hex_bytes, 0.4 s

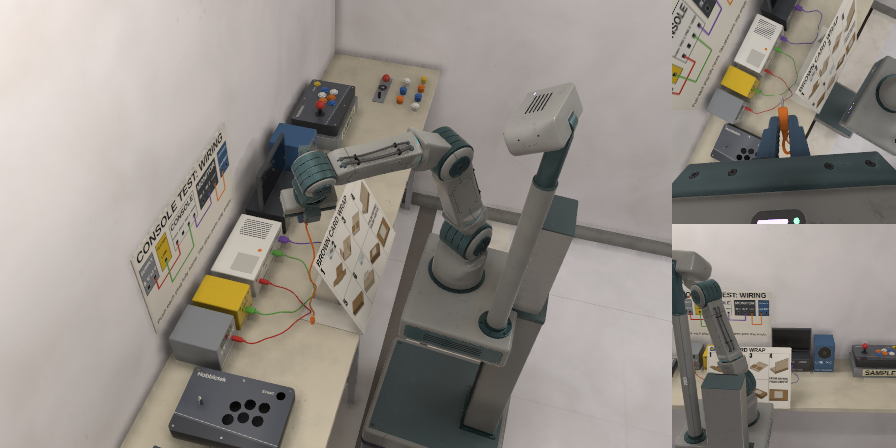R -56 970 954, -11 91 39, 96 0 27, 11. Base. Camera 1505, 1 72 69, 100 -1 0

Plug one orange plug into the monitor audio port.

800800800800800800F42800800800
